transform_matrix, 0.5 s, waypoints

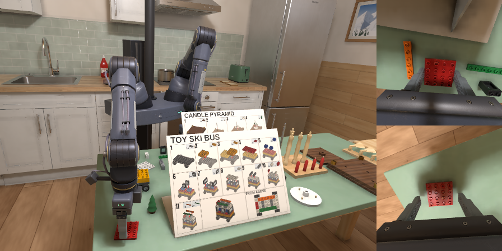R 569 -508 799, 0 0 -100, -78 63 0, 82. L 323 2 798, 0 0 -100, -37 -93 0, 63. Base. Camera 1043 -766 1298, -65 68 -34, 70 71 6
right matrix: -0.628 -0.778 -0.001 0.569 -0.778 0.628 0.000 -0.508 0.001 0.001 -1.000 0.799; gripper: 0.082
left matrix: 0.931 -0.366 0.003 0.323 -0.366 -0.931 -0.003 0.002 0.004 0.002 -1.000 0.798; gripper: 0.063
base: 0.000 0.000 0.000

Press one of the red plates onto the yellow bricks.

right matrix: -0.635 -0.772 -0.002 0.568 -0.772 0.635 0.001 -0.506 0.001 0.002 -1.000 0.779
left matrix: 0.931 -0.365 -0.003 0.322 -0.365 -0.931 0.003 0.002 -0.004 -0.002 -1.000 0.849; gripper: 0.053
